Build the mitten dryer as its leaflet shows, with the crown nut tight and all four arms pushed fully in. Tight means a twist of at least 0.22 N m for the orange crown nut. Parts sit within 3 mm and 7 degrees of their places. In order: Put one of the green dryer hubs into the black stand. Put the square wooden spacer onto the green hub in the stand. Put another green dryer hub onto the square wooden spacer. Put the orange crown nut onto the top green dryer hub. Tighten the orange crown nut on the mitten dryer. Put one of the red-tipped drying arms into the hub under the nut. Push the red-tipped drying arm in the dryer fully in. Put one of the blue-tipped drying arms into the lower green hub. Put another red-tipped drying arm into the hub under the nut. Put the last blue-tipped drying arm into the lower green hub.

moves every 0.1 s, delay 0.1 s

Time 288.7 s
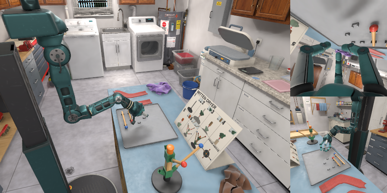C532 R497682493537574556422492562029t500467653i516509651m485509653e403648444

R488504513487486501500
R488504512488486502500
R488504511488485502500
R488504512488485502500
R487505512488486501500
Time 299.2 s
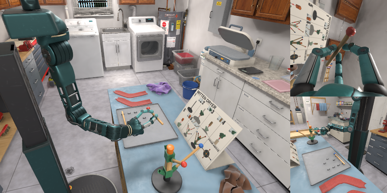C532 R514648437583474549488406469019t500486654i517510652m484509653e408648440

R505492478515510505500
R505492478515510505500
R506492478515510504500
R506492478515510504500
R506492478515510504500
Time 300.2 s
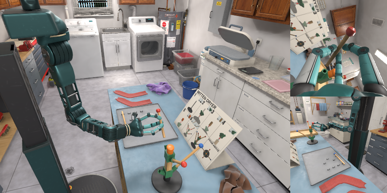C532 R520640413597474502483431429019t500486654i517510652m484509653e409648439

R503501491504502501500
R502506492
R501508493
R501507494
R501505496
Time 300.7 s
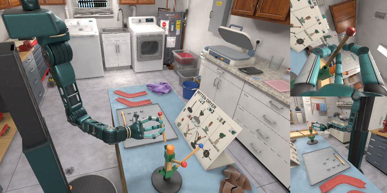C532 R521642410597475501483433428019t500486654i517510652m484509653e411648437

R501503497
hold
R500501499
hold
hold
hold
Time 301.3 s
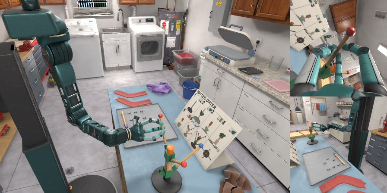C532 R522643409597475501483433428019t500486654i517510652m484509653e411647437

R501501500500500499500
R502502499499499499500
R501503498
R501503498
R501503498
R500502498
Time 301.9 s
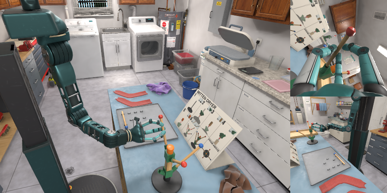C532 R522645408596474502483433428019t500486654i517510652m484509653e412647436

R500502498
R501502498
R501503498
R500503497
R500503497
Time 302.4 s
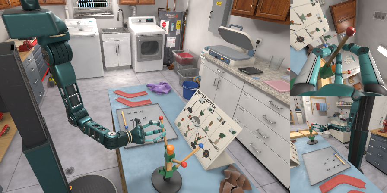C532 R522646407596474502483432428019t500486654i517510652m484510653e413647435

R501503498
R501502498
R500502498
R500502498
R501502498
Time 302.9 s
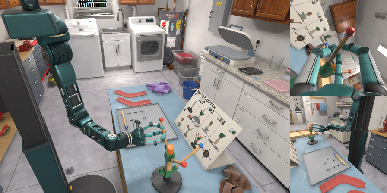C532 R523647405596474502483432428019t500486654i517510652m484510653e414647434

hold
hold
R500500500
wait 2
R500501499
R500502498
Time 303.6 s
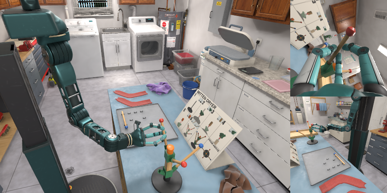C532 R523648405597474502483432428019t500486654i517510652m484510653e414647434

R500502497
R501502498
R501502498
R501502498
R500502498
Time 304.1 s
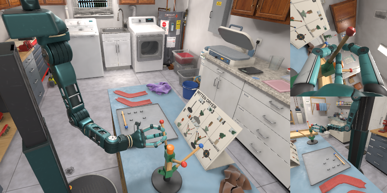C532 R523649403596474502483432428019t500486654i517510652m484509653e415647433

R500502498
R500502498
R501502498
R501502498
R500502498
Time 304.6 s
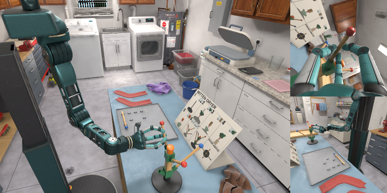C532 R524650402596474502483432428019t500486654i517510652m484509653e416646432

hold
R500501498
hold
R501501498
Rt500494499
hold
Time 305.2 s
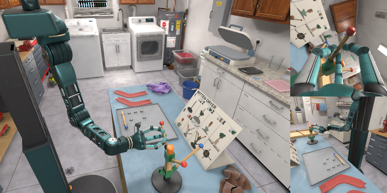C532 R523650402596474502483432428019t500485654i517510652m484509653e416646432

Rt500494498
Rt500494498
Rt500492499
R500500501t500489501
Rt500486502i500500501
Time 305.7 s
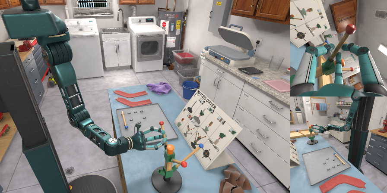C532 R524650402597474502483432428025t500473652i516509652m485509653e416646432

hold
hold
Rt500498500
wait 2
R499499500
R498498499
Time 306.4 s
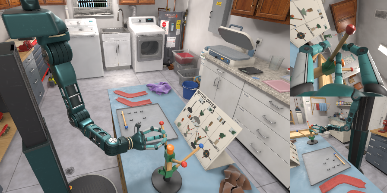C532 R523650402597474502483432428032t500463654i516509652m485509653e416646432

R495498499
R492498499t500501500
R489499500t500502499
R486501501t500503499
R483501502t500503499
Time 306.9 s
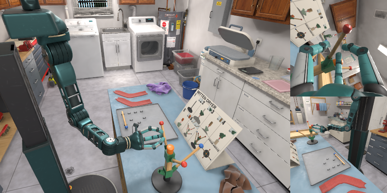C532 R520650402597474502483433428031t500464653i516509652m485509653e413647434

R483501503
R487502506497499499500
R491503509494497498500
R492504514491494497500
R491506518489493497500
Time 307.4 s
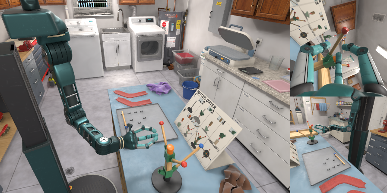C532 R512651406596472508485427433030t500466653i516509652m485509653e409648437

R489507521487492497500
R489506522486491496500
R493504515491494497500
hold
hold
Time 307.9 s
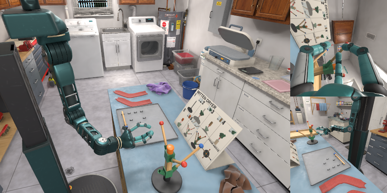C532 R508654415592470524487417445030t500466653i516509652m485509653e407648439

hold
hold
R496502510493496498500
R492504519487491496500
R491505523485489495500
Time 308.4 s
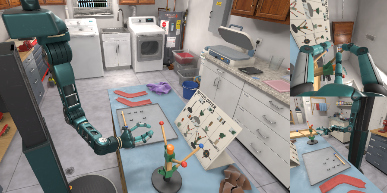C532 R507654417591470529488414450030t500466653i516509652m485509653e407648439

R492505523485489495500
R493504523484489495500
R493504522485489495500
R494505521485490496500
R494505522485489495500
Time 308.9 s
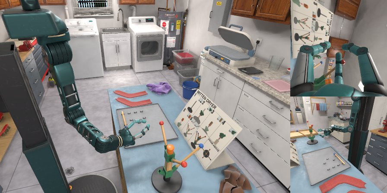C532 R502657430579474555487404473030t500466653i516509652m485509653e407648440

R494505521485489495500
R494505520486489495500
R494506520486489495500
R495506520485488495500
R495506520485488495500
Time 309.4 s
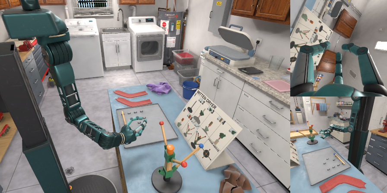C532 R498660443562487577480402499030t500466653i516509652m485509653e407648440

R495506520486489495500
R494506519486489495500
R494506519486488495500
R494507519486488494500
R494508518486488494500
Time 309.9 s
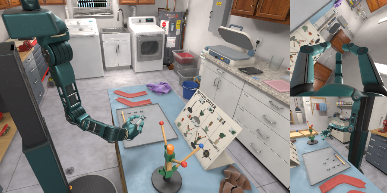C532 R495664453545502589469406517030t500466653i516509652m485509653e408648440

R494507517486488495500
R495506517486488495500
R495506517486488494500
R494507517487488494500
R494507517487488494500
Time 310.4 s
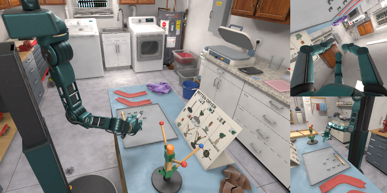C532 R491669464523524594452418533030t500466653i516509652m485509653e409648441

R493507516487488494500
R493507516487488494500
R493508516487488494500
R493507516487488494500
R493507516487488494500
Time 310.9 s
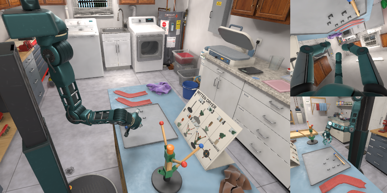C532 R487673471508543590437432538030t500466653i516509652m485509653e408648442

R493507515487488493500
R492507514487487493500
R492506514487487494500
R492506514488488494500
R492507514488488493500
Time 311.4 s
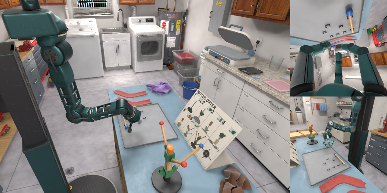C532 R482677479495564577421450536030t500466653i516509652m485509653e408648443

R491507514488487493500
R490506513488487493500
R490507512488487493500
R490507512488487493500
R490507513488487494500
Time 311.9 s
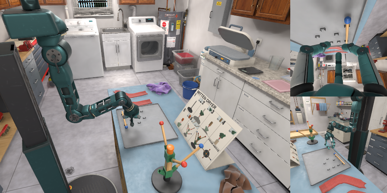C532 R477682486488582556407470523030t500466653i516509652m485509653e406648444

R490508513488488494500
R490508512488488493500
R489508512488487493500
R489508512488487493500
R490509511488487493500
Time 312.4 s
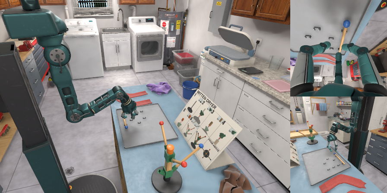C532 R472686491488593534401484507030t500466653i516509652m485509653e404648444

R490509511488487494500
R489509511488487494500
R489509511489487493500
R490509510490488494500
R492509509491490495500
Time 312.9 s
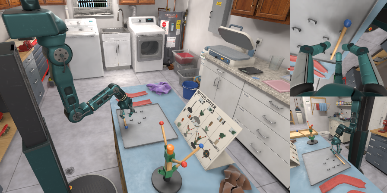C532 R466692497495600508401497483030t500466653i516509652m485509653e404648445

R494507507493492496500
R495506505495494497500
R497509503
R499514502
R499516501500500500500
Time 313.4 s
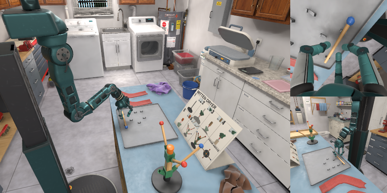C532 R464696499500600500403500475030t500466653i516509652m485509653e404648445

R499515501
R500513500
R501511499
R501508499
R502504499
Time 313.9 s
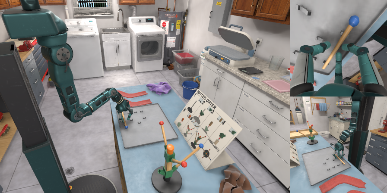C532 R464703499499600500403499475030t500466653i516509652m485509653e404648445

R502502500
R502501501
hold
hold
hold
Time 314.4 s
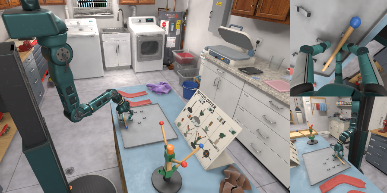C532 R464704499500600500403500475030t500467653i516509652m485509653e404648445

Rt500506503
hold
Rt500507502
Rt500512499
Rt500513498
Rt500513497
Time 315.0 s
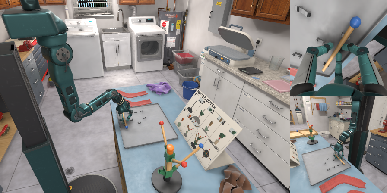C532 R464704499500600500403500475021t500480655i516509652m485509653e404648445

hold
Rt500509497
Rt500512496
Rt500514494
Rt500516492
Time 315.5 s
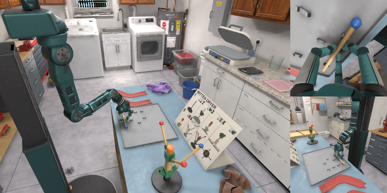C532 R465704499500600500403500475018t500486654i517510653m484509653e404648445

Rt500517490i499500499m502499499
Rt500518489
hold
hold
R499499500
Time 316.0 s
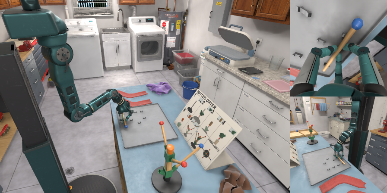C532 R465704499500600500403500475018t500488652i518510652m483510653e404648445

R500498500
R500497500t500500501
R500495500
R500493500t500501501i498499500
R500493500t500505499
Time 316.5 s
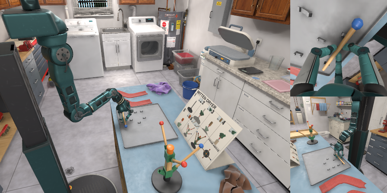C532 R464702499500600500403500475019t500485654i517510653m484509653e404648445

Rt500508497
Rt500510495i499499500m501499499
hold
hold
R501495499t500502498
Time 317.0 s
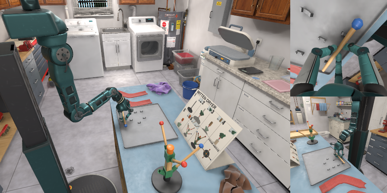C532 R464701499500600500403500475019t500487653i518510653m483510653e404648445

R502490498t500503497
R503488496t500505496
R504490493t500508496i499499500
R505491487497502498500t500510496
R506493480494504496500t500511496
